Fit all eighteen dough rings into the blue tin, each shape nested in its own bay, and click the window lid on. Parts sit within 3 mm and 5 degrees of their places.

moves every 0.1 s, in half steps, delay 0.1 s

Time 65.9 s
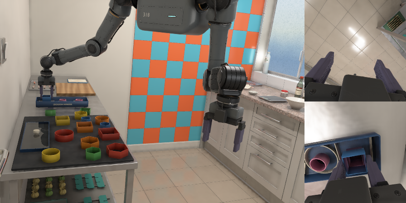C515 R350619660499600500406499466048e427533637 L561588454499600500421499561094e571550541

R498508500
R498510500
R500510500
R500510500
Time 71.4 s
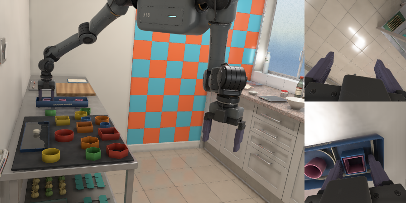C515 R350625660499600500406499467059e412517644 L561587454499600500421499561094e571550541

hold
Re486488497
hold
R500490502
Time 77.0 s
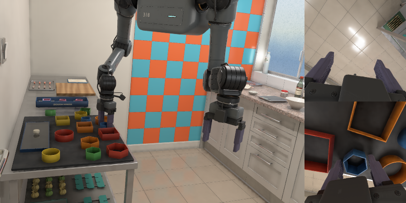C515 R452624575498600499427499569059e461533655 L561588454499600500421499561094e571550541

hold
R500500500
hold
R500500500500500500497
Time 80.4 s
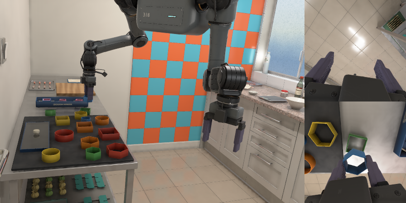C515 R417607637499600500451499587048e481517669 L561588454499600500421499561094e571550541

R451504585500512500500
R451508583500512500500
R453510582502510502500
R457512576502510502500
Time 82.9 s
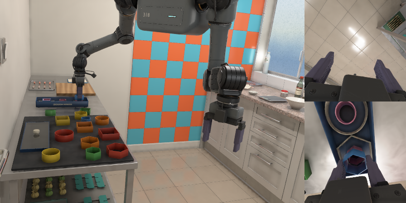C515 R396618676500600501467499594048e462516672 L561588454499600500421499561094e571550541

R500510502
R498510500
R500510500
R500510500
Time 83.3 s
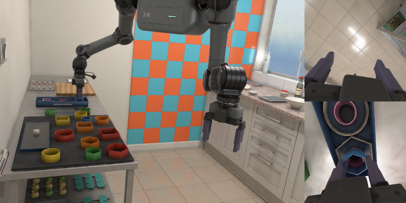C515 R396620676500600500466499594048e461516671 L561588454499600500421499561094e571550541

R500510500
R500510500
R500510500
R500510500
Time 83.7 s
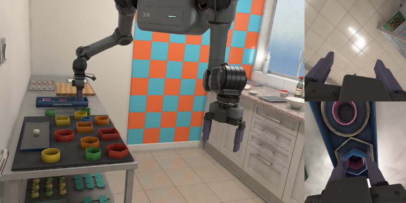C515 R396622676500600501466499594048e460517670 L561588454499600500421499561094e571550541

R500508500
R500504500
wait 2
R500500500500500500496
R500502500500500500509
R500504500
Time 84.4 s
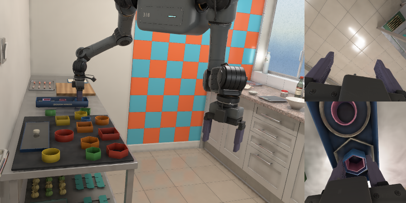C515 R396624676500600501466499594048e460518670 L561588454499600500421499561094e571550541

R498504500502502500500
hold
R500502500500500500500
R500504500
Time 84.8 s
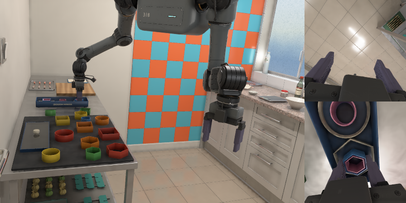C515 R395624676499600501467498594048e460518669 L561588454499600500421499561094e571550541

hold
R500500500
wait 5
R500500500500500500514
R500500500500500500511
hold
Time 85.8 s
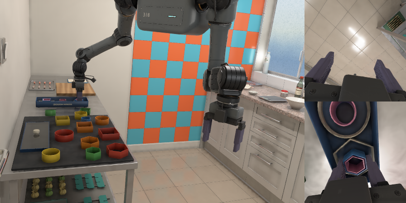C515 R395625676499600501467499594048e459518669 L561588454499600500421499561094e571550541

hold
hold
hold
hold
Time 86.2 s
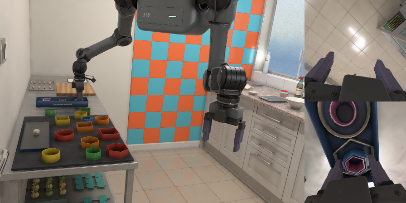C515 R395625676499600501467499594059e459518669 L561588454499600500421499561094e571550541

hold
R500490500
R500478500
R500464500
R503458495
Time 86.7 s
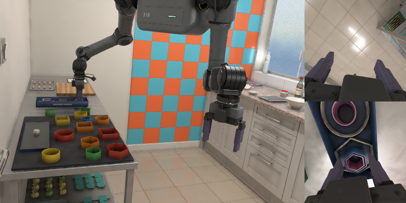C515 R395621676499600501467499594059e460517670 L561588454499600500421499561094e571550541

R510462472
R520472445
R527482424
R529486412
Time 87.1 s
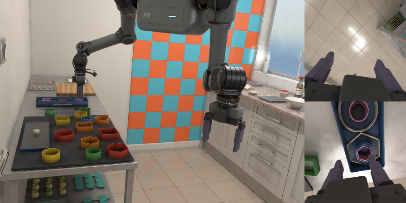C515 R399614668499600501467498594059e465515672 L561588454499600500421499561094e571550541

R531488406
R531490406
R532494409
R532494409
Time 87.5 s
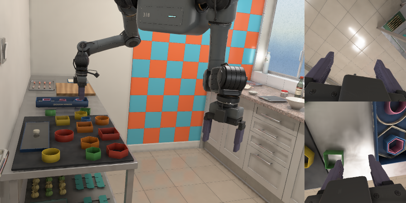C515 R406611647499600502467498594059e472519669 L561588454499600500421499561094e572550541

R531496406498500502500
R529498404e501516486
R531502404e483510492
R529502406e480516489
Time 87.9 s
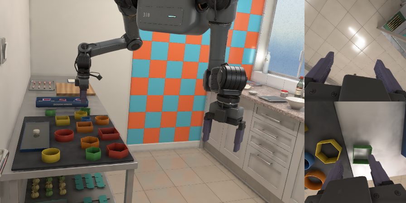C515 R413610626498600501467499594059e474523665 L561587454499600500421499561094e572550541

R531504406e470514489
R533506407e469520483
R529508412
R529514416
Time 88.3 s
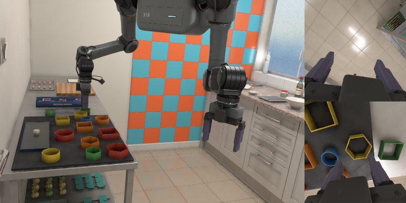C515 R420611606498600501467499594059e468527662 L561588454499600500421499561094e572550541

R525518432
R519520449
R513520470
R507518485
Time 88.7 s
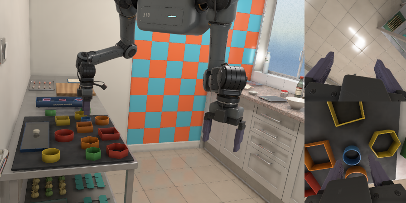C515 R425615592499600501467499594059e467534654 L561588454499600500421499561094e572550541

R503510495
hold
hold
hold
R498502502
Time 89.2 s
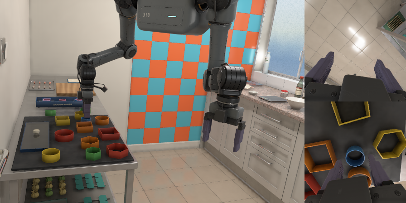C515 R425617591499600500467499594059e468534654 L561588454499600500421499561094e571550541

R498508500
R500512500500498500500
R500510500
R500510500
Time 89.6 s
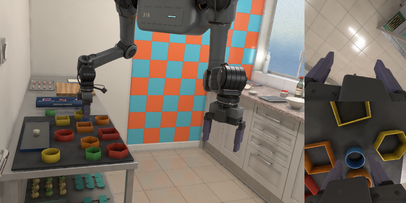C515 R425619591499600500466499594059e467534654 L561588454499600500421499561094e571550541

R500510498
R500512500
R500512500
R500510500
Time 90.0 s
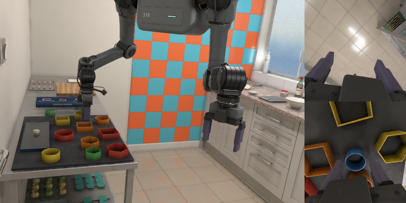C515 R425622591499600501466499594059e466534654 L561588454499600500421499561094e571550541

R500510500
R500510500
R500508500
R500504500
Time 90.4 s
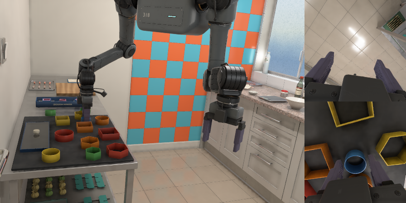C515 R425624591499600500466499594059e466534655 L561588454499600500421499561094e571550541

hold
hold
R500500500498500500497
hold
hold
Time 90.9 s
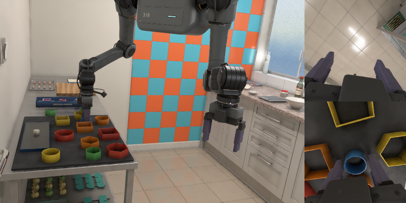C515 R425624591499600500466500594059e466533655 L561588454499600500421499561094e571550541

R500500500500500500497
hold
R502500500500500500497
hold
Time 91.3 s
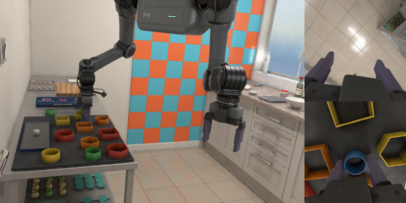C515 R425624591499600500466500594051e466533655 L561588454499600500421499561094e571550541

R500500500500500500497
hold
R500500500500500500497
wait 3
R500500500500500500497
hold
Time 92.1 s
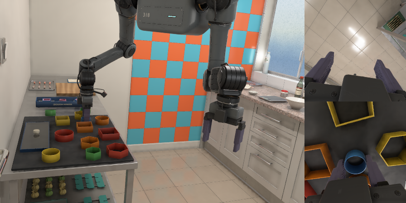C515 R425624591499600500466500594048e466533655 L561588454499600500421499561094e571550541

hold
R500490498
R500476498
R500464498
R498454502
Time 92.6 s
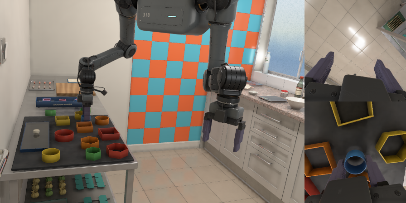C515 R425621590499600499466500594048e467534655 L561588454499600500421499561094e571550541

R489454514
R479460532e466480525
R466468554e432446559
R451474573e425426570
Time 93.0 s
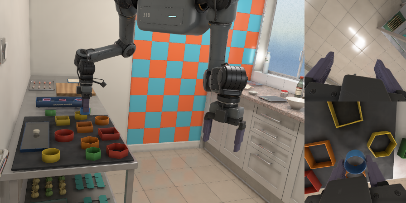C515 R422611595498600499466500594048e465532656 L561587453499600500421499561094e571550541

R446480580e453432557
R445486582
R445490582
R443492584
